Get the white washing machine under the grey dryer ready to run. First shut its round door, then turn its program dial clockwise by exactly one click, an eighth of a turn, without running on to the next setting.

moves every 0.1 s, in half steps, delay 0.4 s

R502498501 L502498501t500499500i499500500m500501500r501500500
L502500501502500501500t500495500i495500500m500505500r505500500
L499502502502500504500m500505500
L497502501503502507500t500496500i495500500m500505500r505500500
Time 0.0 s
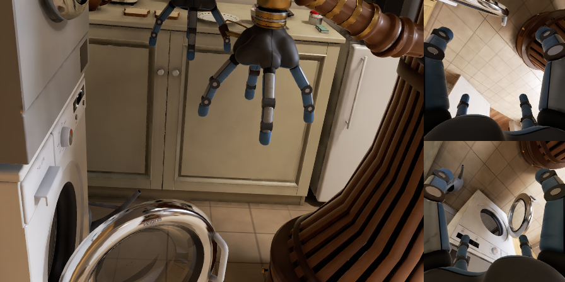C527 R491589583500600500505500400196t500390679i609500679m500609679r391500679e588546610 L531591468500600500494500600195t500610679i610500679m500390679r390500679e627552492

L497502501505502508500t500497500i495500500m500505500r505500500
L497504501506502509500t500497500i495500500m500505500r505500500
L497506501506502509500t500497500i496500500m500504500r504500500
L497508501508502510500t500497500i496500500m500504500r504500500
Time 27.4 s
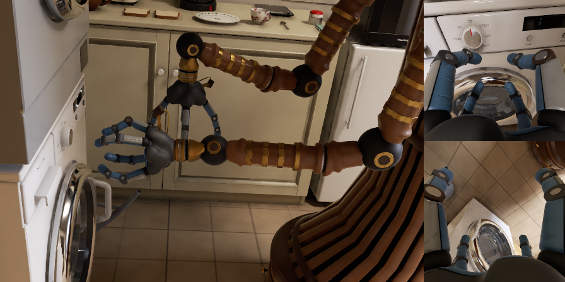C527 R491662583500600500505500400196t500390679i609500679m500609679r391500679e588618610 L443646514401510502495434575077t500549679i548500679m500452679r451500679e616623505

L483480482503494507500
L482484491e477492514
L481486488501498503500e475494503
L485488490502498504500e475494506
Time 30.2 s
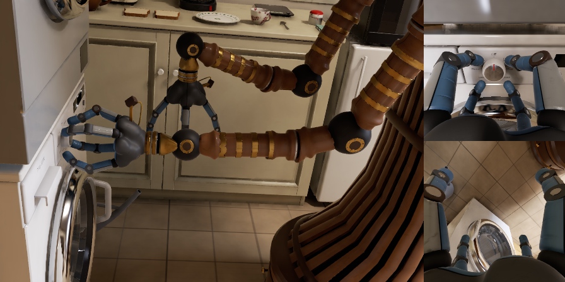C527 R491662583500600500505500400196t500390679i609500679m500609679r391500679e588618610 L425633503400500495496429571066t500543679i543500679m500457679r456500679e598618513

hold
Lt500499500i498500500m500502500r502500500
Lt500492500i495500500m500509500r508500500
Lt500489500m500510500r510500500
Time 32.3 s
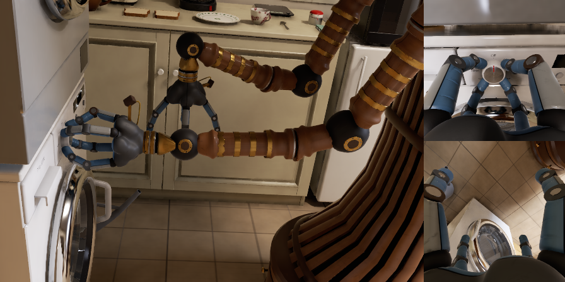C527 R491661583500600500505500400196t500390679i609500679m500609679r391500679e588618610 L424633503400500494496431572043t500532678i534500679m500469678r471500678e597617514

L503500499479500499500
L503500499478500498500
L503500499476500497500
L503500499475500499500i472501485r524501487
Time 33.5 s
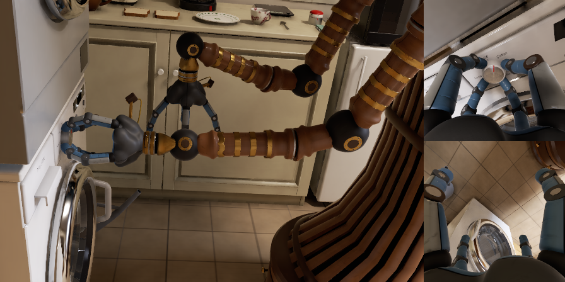C527 R491661583500600500505500400196t500390679i609500679m500609679r391500679e588618610 L424633503400500495495471596043t500532678i534500679m500469678r471500678e597617514

L503500499484500499500
L503500499484500499500
L503500499487500499500
L503500499491500499500
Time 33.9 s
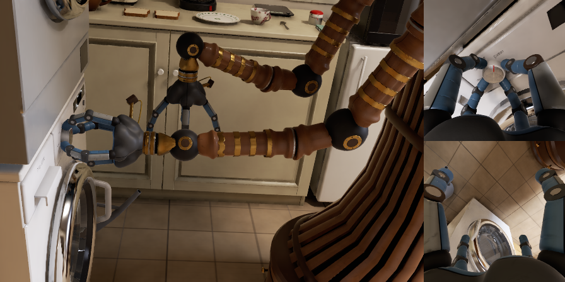C527 R491661583500600500505500400196t500390679i609500679m500609679r391500679e588618610 L424633503400500495495488599043t500531678i534500679m500469678r471500678e597617515

L504500500496498500500
hold
hold
hold
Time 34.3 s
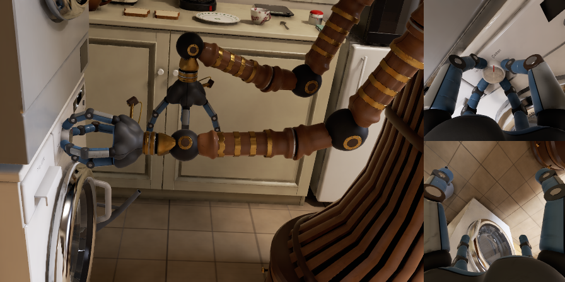C527 R491661583500600500505500400196t500390679i609500679m500609679r391500679e588618610 L424633503400500495495499600043t500532678i534500679m500469678r471500678e597617515

Lt500490496i485501493m501514494r513501494
Lt500499500i499500500m500501500r501500500
L503500499t500501500i501500500m500499500r499500500
Lt500502500i501500500m500499500r498500500
Lt500502499i501500499m500499499r498500499
Lt500502499i502500499m500498499r497500499
Lt500508500i508500500m500490500r490500501
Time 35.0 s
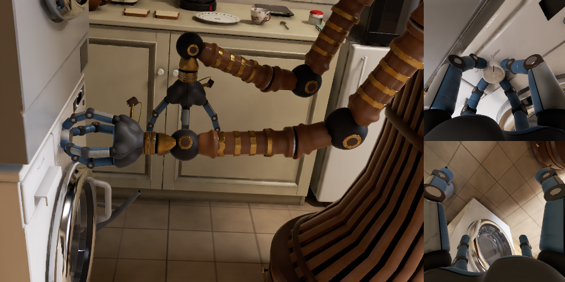C527 R491661583500600500505500400196t500390679i609500679m500609679r391500679e588618610 L424633503400500494494500600045t500532679i535500679m500468679r470500678e597617516

Lt500511500i512500499m500488500r487500501
Lt500509501i508500500m500490501
Li503500500
Lr497500500
hold
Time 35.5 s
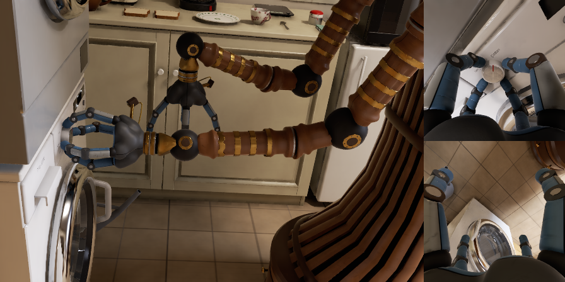C527 R491662583500600500505500400196t500390679i609500679m500609679r391500679e588618610 L424634503400500494494500600052t500536678i539500679m500464678r466500678e597617516

Li499500500
Le499504483
hold
hold
hold
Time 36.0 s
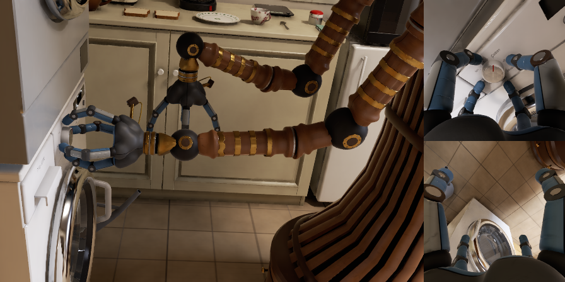C527 R491661583500600500505500400196t500390679i609500679m500609679r391500679e588618610 L424634503400500494494500600071t500545679i546500679m500455679r455500679e597617516

Le497500486
hold
hold
hold
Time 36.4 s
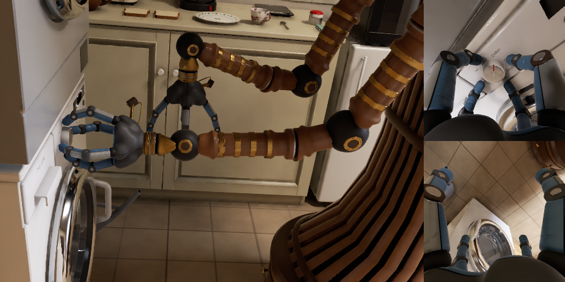C527 R491661583500600500505500400196t500390679i609500679m500609679r391500679e588618610 L424634503400500494494500600071t500545679i546500679m500455679r455499679e598617514

hold
Le497502486
hold
hold
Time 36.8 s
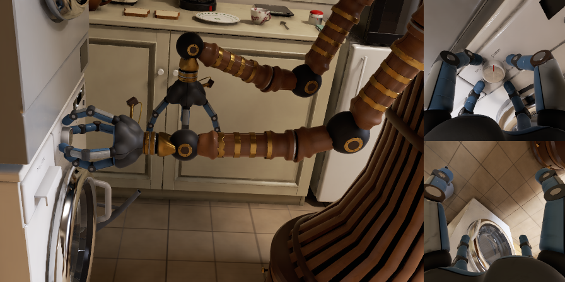C527 R491661583500600500505500400196t500390679i609500679m500609679r391500679e588618610 L424634503400500494494500600071t500545679i546500679m500455679r455500679e598618512

hold
hold
Le497500486
hold
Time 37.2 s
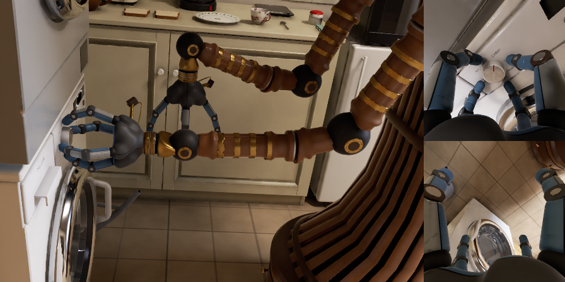C527 R491662583500600500505500400196t500390679i609500679m500609679r391500679e588618610 L424634503400500494494500600071t500545679i546500679m500455679r455500679e598618511

hold
hold
Le497500486
hold
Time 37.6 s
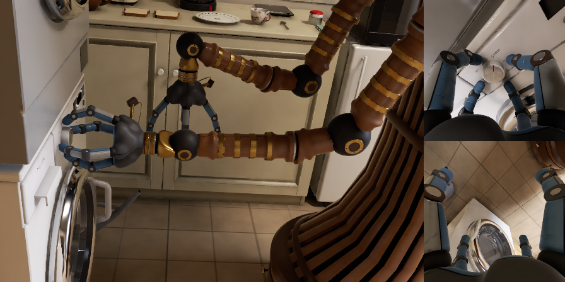C527 R491661583500600500505500400196t500390679i609500679m500609679r391500679e588618610 L424633503400500494494500600071t500545679i546500679m500455679r455500679e598618510

hold
Le497502486
hold
Le498500485
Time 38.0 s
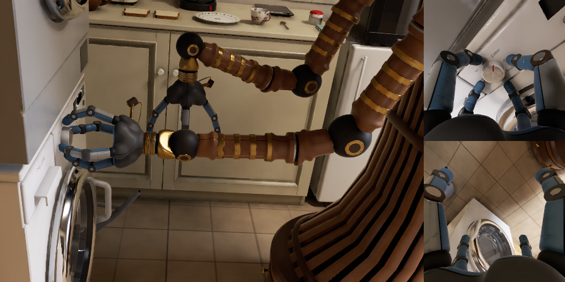C527 R491661583500600500505500400196t500390679i609500679m500609679r391500679e588618610 L424634503400500494494500600071t500545679i546500679m500455679r455500679e598618508

L503496502500502500500
Lt500501500m500499500e497500482
L508496503t500506500i506500500m500494500r494501500
L514496500t500512500i511500500m500488500r488500500
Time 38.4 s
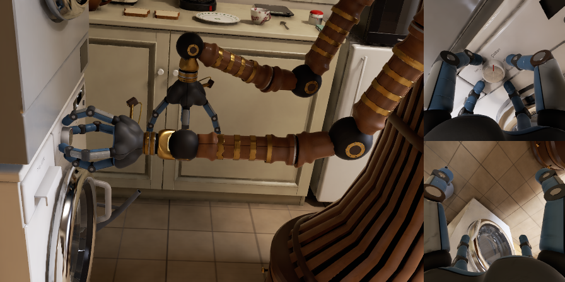C527 R491662583500600500505500400196t500390679i609500679m500609679r391500679e588618610 L424634503400500494494500600071t500545679i546500679m500455679r455499679e598619506

L523494500t500516500i516500500m500484500r483500500
L532494499t500517500i518500500m500482500r482500500
L537496502t500513500i515500500m500485500r486500500
L538494503m500491500
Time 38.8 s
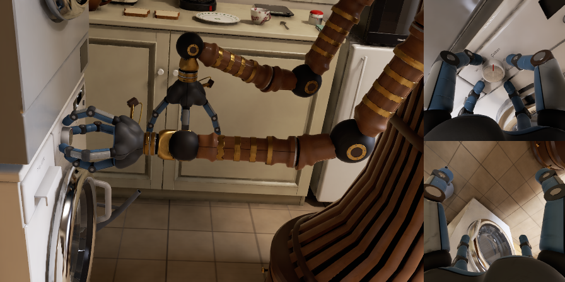C527 R491661583500600500505500400196t500390679i609500679m500609679r391500679e588618610 L424634503400500494494500600074t500547679i547500679m500453679r454500679e598619503

L542494500i504500500
L545494500
L549494497
L548492499
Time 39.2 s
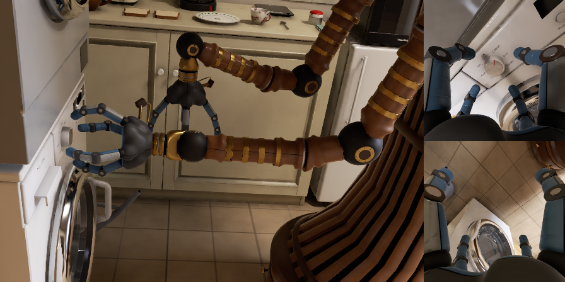C527 R491661583500600500505500400196t500390679i609500679m500609679r391500679e588618610 L430634503400500495495500600112t500566679i566500679m500435679r434500679e604621504

L548492499
L548492499
L546492498
L543494499
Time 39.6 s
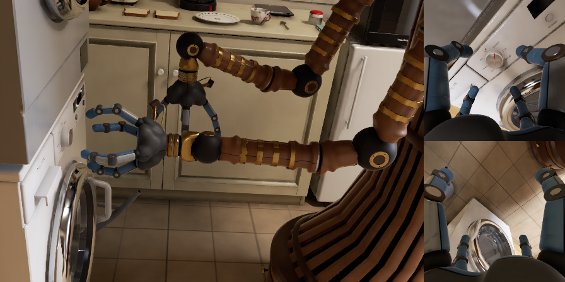C527 R491662583500600500505500400196t500390679i609500679m500609679r391500679e588618610 L440634503400500495495500600119t500569679i569500679m500431679r431500679e614623502

L539496501
L535496501
L529494499
L523496500
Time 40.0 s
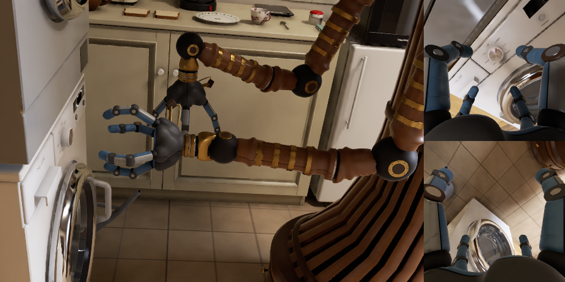C527 R491661583500600500505500400196t500390679i609500679m500609679r391500679e588618610 L450633502400500495495500600119t500569679i569500679m500431679r431500679e624624493

L517498499
hold
hold
hold
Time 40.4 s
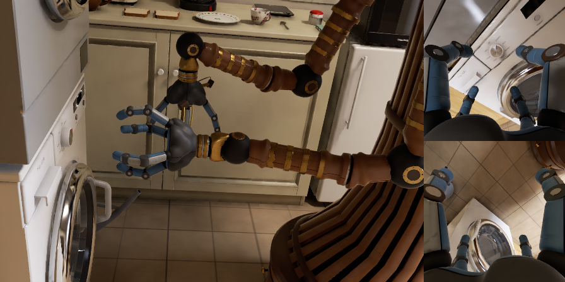C527 R491661583500600500505500400196t500390679i609500679m500609679r391500679e588618610 L457632503400500495495500600119t500569679i569500679m500431679r431500679e630625487

hold
hold
hold
hold
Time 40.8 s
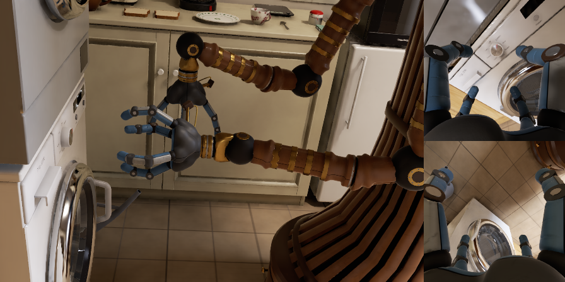C527 R491661583500600500505500400196t500390679i609500679m500609679r391500679e588618610 L459632502400500495495500600119t500569679i569500679m500431679r431500679e632624485

hold
hold
hold
hold
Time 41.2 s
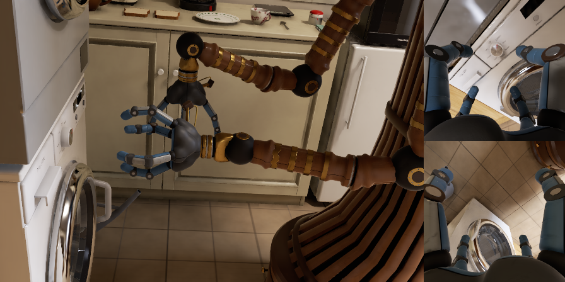C527 R491661583500600500505500400196t500390679i609500679m500609679r391500679e588618610 L459632502400500495495500600119t500569679i569500679m500431679r431500679e632624485

hold
hold
hold
hold
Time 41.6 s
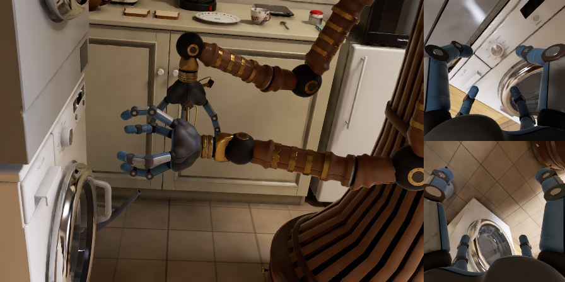C527 R491661583500600500505500400196t500390679i609500679m500609679r391500679e588618610 L459632502400500495495500600119t500569679i569500679m500431679r431500679e632624485

done
